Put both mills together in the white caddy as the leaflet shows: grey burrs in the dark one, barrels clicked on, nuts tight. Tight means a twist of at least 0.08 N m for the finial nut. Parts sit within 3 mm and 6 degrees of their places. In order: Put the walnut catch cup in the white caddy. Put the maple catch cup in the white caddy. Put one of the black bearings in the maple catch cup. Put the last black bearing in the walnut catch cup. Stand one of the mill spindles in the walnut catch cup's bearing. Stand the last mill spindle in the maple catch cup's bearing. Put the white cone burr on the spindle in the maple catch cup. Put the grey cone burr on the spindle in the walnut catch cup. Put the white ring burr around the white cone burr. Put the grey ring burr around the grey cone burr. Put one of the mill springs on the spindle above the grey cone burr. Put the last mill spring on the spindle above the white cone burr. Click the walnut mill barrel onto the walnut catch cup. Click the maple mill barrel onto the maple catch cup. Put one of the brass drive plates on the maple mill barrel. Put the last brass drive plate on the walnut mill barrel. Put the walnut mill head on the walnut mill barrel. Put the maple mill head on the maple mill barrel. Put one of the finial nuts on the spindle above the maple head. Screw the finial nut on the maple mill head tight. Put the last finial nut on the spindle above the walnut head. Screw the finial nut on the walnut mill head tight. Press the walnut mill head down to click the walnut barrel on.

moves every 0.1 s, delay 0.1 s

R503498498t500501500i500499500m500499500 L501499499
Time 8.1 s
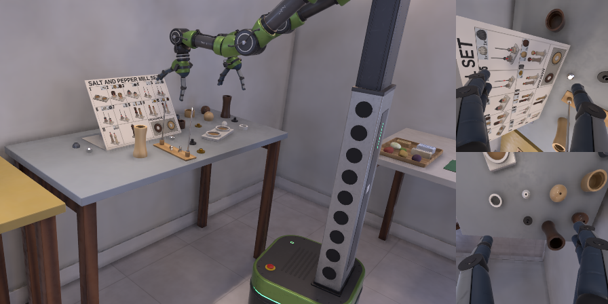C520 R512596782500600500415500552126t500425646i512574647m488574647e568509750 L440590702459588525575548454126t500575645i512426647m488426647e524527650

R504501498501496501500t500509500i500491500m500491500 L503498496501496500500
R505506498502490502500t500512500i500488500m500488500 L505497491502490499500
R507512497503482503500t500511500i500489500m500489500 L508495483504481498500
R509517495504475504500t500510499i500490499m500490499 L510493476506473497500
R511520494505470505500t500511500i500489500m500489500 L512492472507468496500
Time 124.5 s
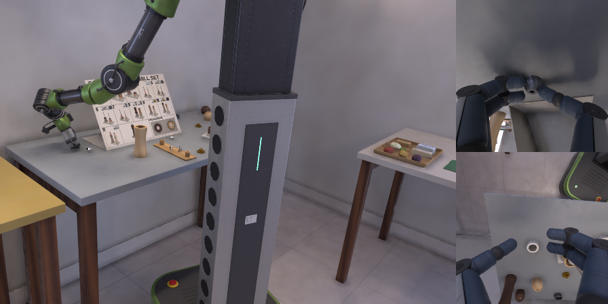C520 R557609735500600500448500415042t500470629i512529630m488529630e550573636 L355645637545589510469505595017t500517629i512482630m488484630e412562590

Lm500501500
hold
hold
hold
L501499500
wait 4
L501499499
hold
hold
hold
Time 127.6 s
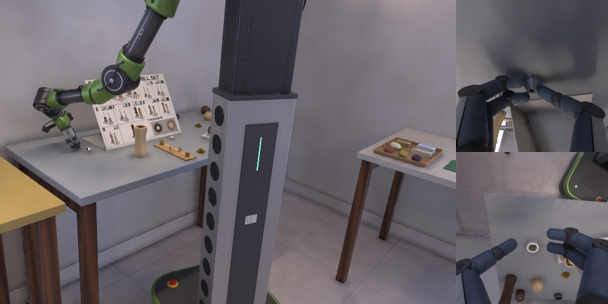C520 R557609735500600500448500415042t500470629i512529630m488529630e550573636 L355644637545589510469505595013t500516629i512482632m488490628e412562590

L500491500t500488494i500515492
L501490499t500488493i500517491m500503499
L501490499
L501491499t500487492i500518490
L501493499
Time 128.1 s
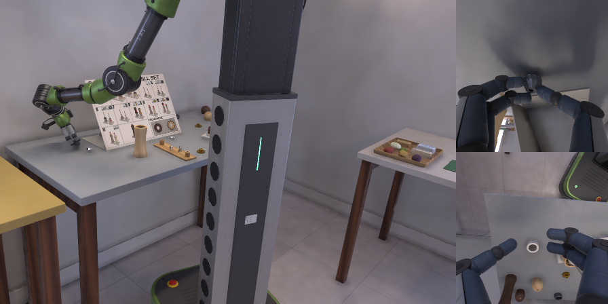C520 R557609735500600500448500415042t500470629i512529630m488529630e550573636 L355641637545589510469504595011t500515630i512481632m488493627e414563590

L501495500
Lt500488493m500501499
hold
Lt500489494i500518490
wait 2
L501497499
L501494499
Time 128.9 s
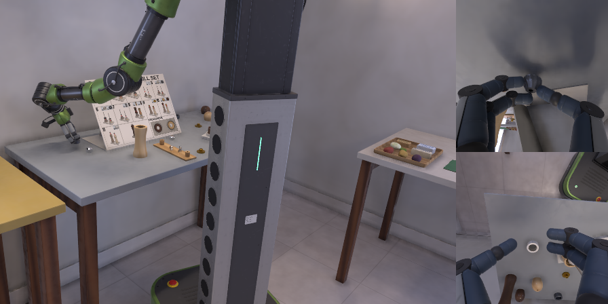C520 R557609735500600500448500415042t500470629i512529630m488529630e550572636 L355639637545589510469505595010t500515629i512481632m488495626e414563589

L501491499
L501489499
L500490499
L500492499
hold
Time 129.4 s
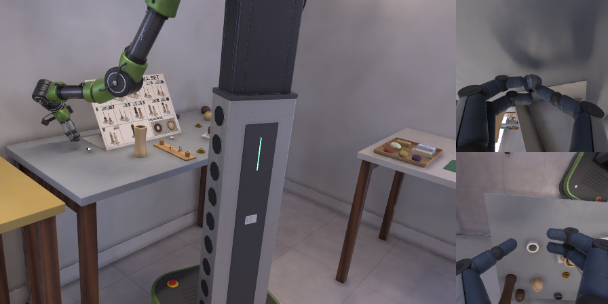C520 R557609735500600500448500415042t500470629i512529630m488529630e550573636 L355637637545589510469505595010t500515629i512481632m488495626e415564589

L501497500
hold
hold
hold
L502487498
L505474497500501500500
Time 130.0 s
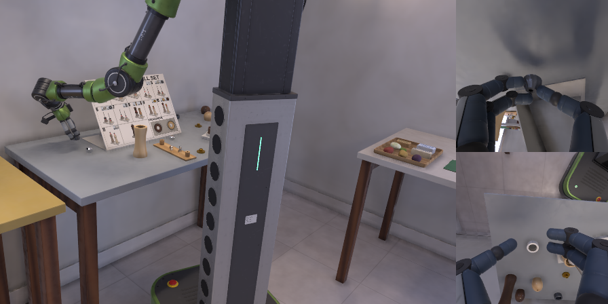C520 R557609735500600500448500415042t500470629i512529630m488529630e550572636 L355635637545589510469505595010t500515629i512481632m488495626e415564589

L515459490501505502500t500490495i500518489m500500501
R501500499 L529450482502509503500
L542445476503513505500
L552444475503516505500
L560446484502517505500
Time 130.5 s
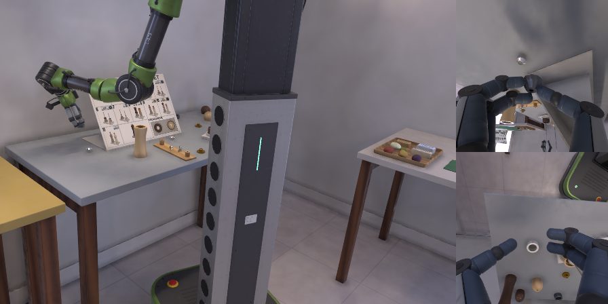C520 R557609735500600500448500415042t500470629i512529630m488529630e550573636 L364618632542591508479501598010t500516630i512482632m488495627e425568585

L565451497501518504500m500499500
L568458514500517503500t500490495
L569465528499516502500
L567471540499514502500
L565476548499512501500
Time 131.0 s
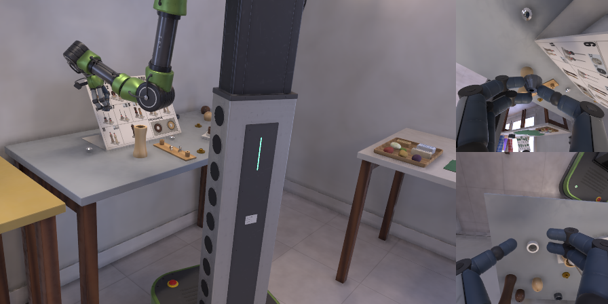C520 R557609735500600500448500415042t500470629i512529630m488529630e550572636 L390600634536593499502500600011t500516630i512482632m488494627e443572581

L563479553498511501500
L562481555498511501500
L562482556498512500500
L563483555498512500500
L564484554498513500500
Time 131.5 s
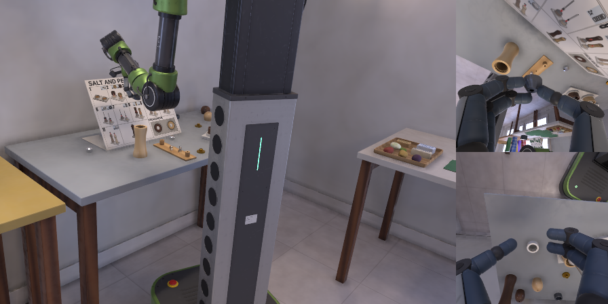C520 R557610736500600500448500415042t500470629i512529630m488529630e550572636 L416592655533594490519504598011t500516630i512482632m488494627e447572583

L566485553499513499500
L567485552499514499500
L568485551498515498500
L569485549498517498500
L571485547498518498500
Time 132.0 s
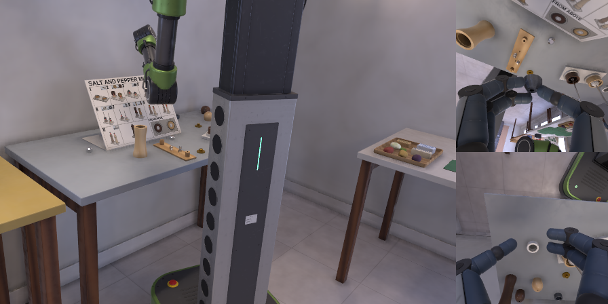C520 R557610736500600500448500415042t500470629i512529630m488529630e550573636 L443586676530593480538507592011t500516630i512482632m488494627e446571596

L573486544498518498500
L576487541498519499500
L577489538497519499500
L578491536497520499500
L577493534497520499500
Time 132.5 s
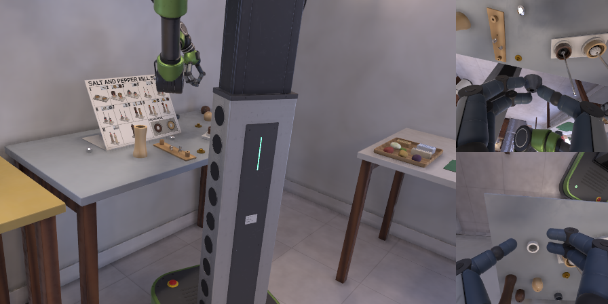C520 R558610736500600500448500415042t500470629i512529630m488529630e550573636 L473581693524592469562510578011t500516630i512482632m488494627e451564616

L573496531498519499500
L555505523499514499500
L535513514500509499500
L516514505
L506508501
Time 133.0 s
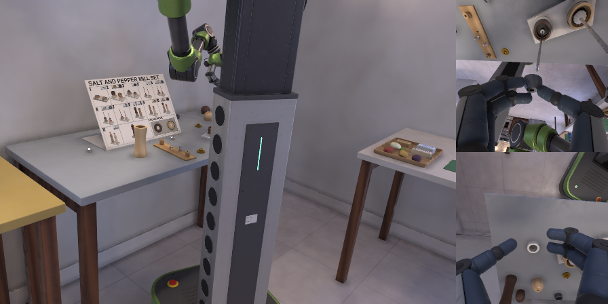C520 R558610736500600500448500415042t500470629i512529630m488529630e550573636 L497582703517590461577512563011t500516630i512482632m488494627e461555631

hold
hold
hold
hold
L500501499
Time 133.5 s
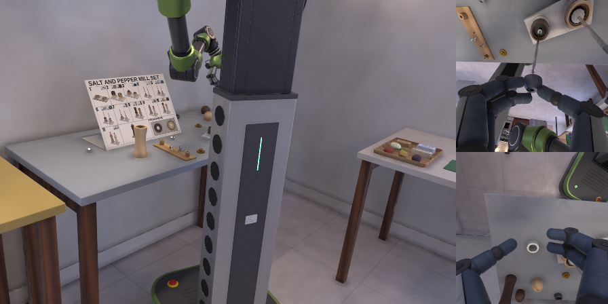C520 R558610736500600500448500415042t500470629i512529630m488529630e550573636 L498584703517591461577512562011t500516630i512482632m488494627e462555632

L498503498501500498500
L497505498502500496500
L497505498502500496500
L498506498501500497500
L499506498
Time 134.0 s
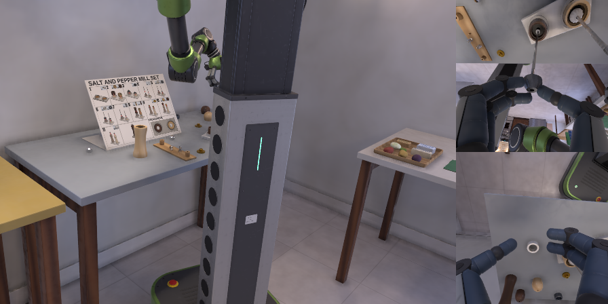C520 R558610736500600500448500415042t500470629i512529630m488529630e550573636 L497585703521591463578508562011t500516630i512482632m488494627e461556630

L499507498500500499500
L499507498
L499507498
L499506499
L499504499
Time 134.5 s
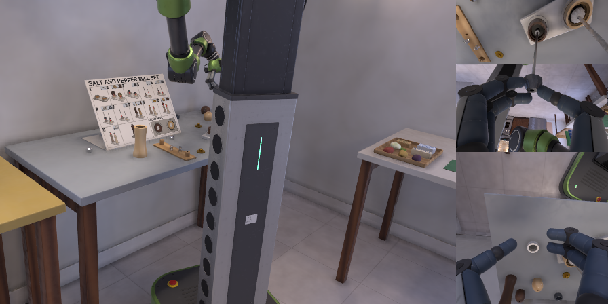C520 R558610736500600500448500415042t500470629i512529630m488529630e550573636 L497589703522590463578507562011t500516630i512482632m488494627e460557629

hold
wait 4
L499499498
L499499497
hold
hold
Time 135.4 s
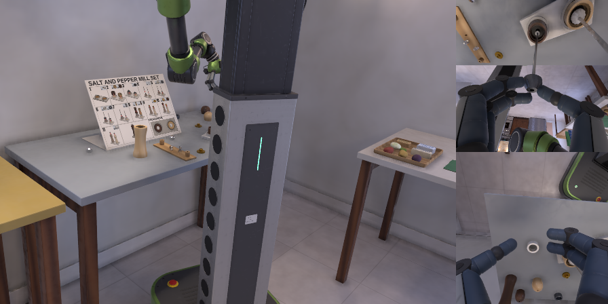C520 R558610736500600500448500415042t500470629i512529630m488529630e550573636 L497590703522590463578507562011t500516630i512482632m488494627e460557629

hold
L499507499
L499517499
L499527499
L499533499
